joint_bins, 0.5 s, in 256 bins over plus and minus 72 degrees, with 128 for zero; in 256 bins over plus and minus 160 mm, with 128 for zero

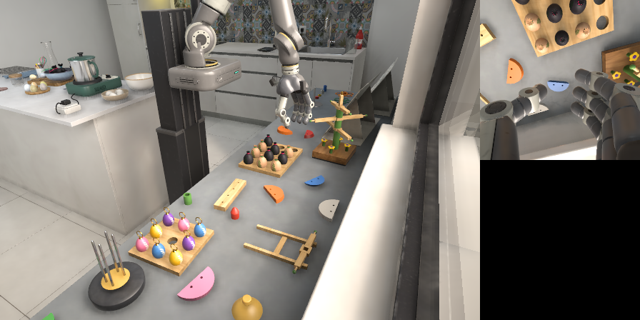R joints -39 31 -45 134 -118 -31 70, 470 -11 1030, 11 1 -99, 38 92 5, 41, tips 0 -33 176, 30 31 178, 0 31 179, -30 31 178. Torso joints 922. Base. Camera 840 -1044 1451, -45 76 -48, 87 49 -3

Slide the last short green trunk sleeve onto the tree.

173 130 145 131 146 137 62 68 128 128 128 128 128 128 128 128 128 128 128 128 128 128 128 128
